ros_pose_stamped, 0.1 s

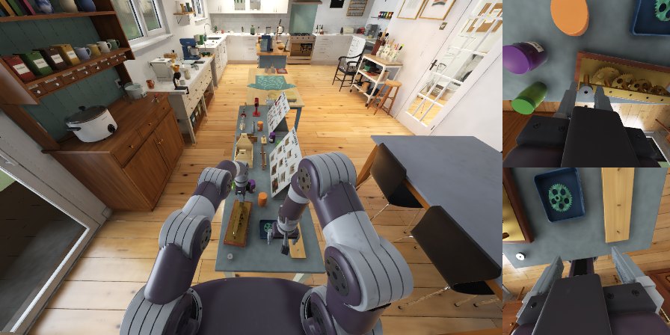R 323 -131 134, 0 0 -100, 0 -100 0, 94. L 576 49 104, 0 0 -100, -99 17 0, 35. Base. Camera 25 0 868, 72 0 -70, 0 -100 0
right_pose: {position: {x: 0.3235, y: -0.1308, z: 0.1340}, orientation: {x: -1.000, y: 0.001, z: 0.001, w: 0.002}}
right_gripper: {position: 0.0937}
left_pose: {position: {x: 0.5762, y: 0.0495, z: 0.1043}, orientation: {x: -0.645, y: 0.765, z: 0.001, w: 0.000}}
left_gripper: {position: 0.0352}
base: {forward: 0.0000, left: 0.0000, turn_left: 0.000}

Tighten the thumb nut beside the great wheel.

right_pose: {position: {x: 0.3234, y: -0.1308, z: 0.1341}, orientation: {x: -1.000, y: 0.001, z: 0.001, w: 0.001}}
left_pose: {position: {x: 0.5763, y: 0.0491, z: 0.1042}, orientation: {x: -0.805, y: 0.593, z: 0.002, w: 0.000}}
base: {forward: 0.0001, left: -0.0001, turn_left: 0.000}
